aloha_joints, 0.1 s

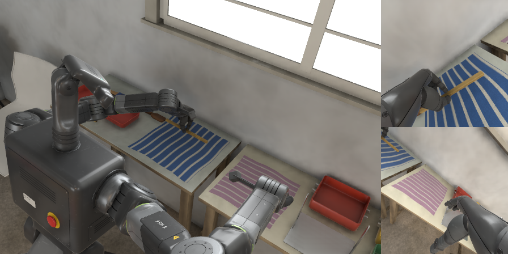R joints 51 129 -48 123 112 -38 3, 340 -480 940, 0 0 -100, 100 0 0, 96, tips 15 -12 123, 21 106 124, 4 106 125, -13 107 122, -28 104 102. L joints 79 11 -65 88 33 -92 61, 594 -14 840, 2 0 -100, -100 2 -2, 0, tips 15 -36 124, 16 -57 125, 7 -45 62, -10 -43 56, -22 -42 51. Torso joints 180. Base. Camera -319 -608 1757, 65 41 -64, 58 -81 7
[1.374, 0.193, -1.131, 1.545, 0.572, -1.603, 1.070, 0.00, 0.015, -0.036, 0.124, 0.016, -0.057, 0.125, 0.007, -0.045, 0.062, -0.010, -0.043, 0.056, -0.022, -0.042, 0.051, 0.884, 2.254, -0.836, 2.155, 1.962, -0.666, 0.060, 1.00, 0.015, -0.012, 0.123, 0.021, 0.106, 0.124, 0.004, 0.106, 0.125, -0.013, 0.107, 0.122, -0.028, 0.104, 0.102, 0.180, 0.000, 0.000, 0.000]

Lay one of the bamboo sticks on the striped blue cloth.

[1.325, 0.202, -1.154, 1.622, 0.530, -1.642, 1.139, 0.00, 0.017, -0.053, 0.118, 0.019, -0.039, 0.119, 0.007, -0.045, 0.062, -0.010, -0.043, 0.055, -0.022, -0.042, 0.051, 0.883, 2.254, -0.835, 2.155, 1.961, -0.665, 0.061, 1.00, 0.015, -0.012, 0.123, 0.021, 0.106, 0.124, 0.004, 0.106, 0.125, -0.013, 0.107, 0.122, -0.028, 0.104, 0.102, 0.180, 0.000, 0.000, 0.000]
